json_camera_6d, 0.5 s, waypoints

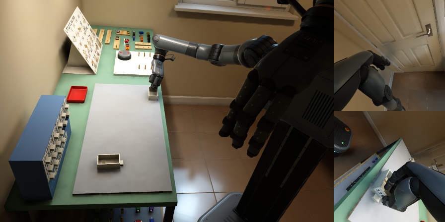R -75 -140 1423, -42 79 45, 18 56 -81, 14, tips 17 31 123, 25 62 125, 6 62 125, -13 41 67. L 135 11 390, -11 79 61, 75 -34 57, 96, tips 17 13 122, 29 -106 123, 6 -107 125, -18 -107 121. Camera 812, 11 -79 -61
{"right": {"position": [-0.075, -0.140, 1.423], "rotation": [0.888, 0.263, 0.377, 0.178, 0.561, -0.809], "gripper": 0.014, "thumb": [0.017, 0.031, 0.123], "index": [0.025, 0.062, 0.125], "middle": [0.006, 0.062, 0.125], "ring": [-0.013, 0.041, 0.067]}, "left": {"position": [0.135, 0.011, 0.390], "rotation": [-0.654, -0.514, 0.554, 0.749, -0.339, 0.570], "gripper": 0.096, "thumb": [0.017, 0.013, 0.122], "index": [0.029, -0.106, 0.123], "middle": [0.006, -0.107, 0.125], "ring": [-0.018, -0.107, 0.121]}}

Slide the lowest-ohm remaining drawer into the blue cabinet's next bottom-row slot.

{"right": {"position": [-0.077, -0.128, 1.432], "rotation": [0.890, 0.260, 0.375, 0.177, 0.561, -0.809], "gripper": 0.000, "thumb": [0.017, 0.038, 0.123], "index": [0.023, 0.051, 0.125], "middle": [0.006, 0.053, 0.125], "ring": [-0.013, 0.041, 0.067]}, "left": {"position": [0.135, 0.011, 0.391], "rotation": [-0.655, -0.514, 0.555, 0.749, -0.339, 0.569], "gripper": 0.096, "thumb": [0.017, 0.013, 0.122], "index": [0.029, -0.106, 0.123], "middle": [0.006, -0.107, 0.125], "ring": [-0.018, -0.107, 0.121]}}
